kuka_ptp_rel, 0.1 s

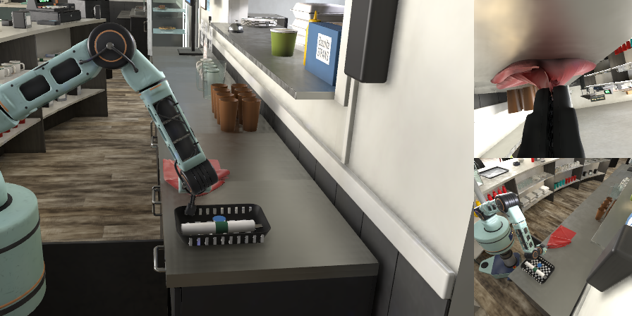R joints 39 53 -13 100 78 72 28, 531 -276 37, 59 61 -53, -71 70 0, 3. Torso joints 210. Camera -526 -1164 642, 77 53 -34, 58 -81 4

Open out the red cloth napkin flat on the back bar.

GRIP(21.4)
